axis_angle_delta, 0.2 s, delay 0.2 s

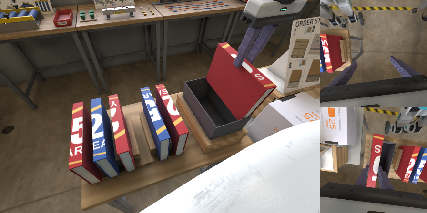R 373 -461 305, 5 -1 -100, 17 99 0, 34. L 508 359 300, 0 0 -100, 0 100 0, 128. Base. Head -28 49. Camera 139 -37 559, 57 -31 -76, -47 -88 0

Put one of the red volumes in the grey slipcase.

right position: 1.0 -0.5 -5.1; rotation: 0.09 1.00 0.03 3.6; gripper: 2.3
left position: 0.0 0.1 0.0; rotation: -0.89 -0.31 -0.34 0.1
base: 0.0 0.0 0.0
head: 0.1 0.0
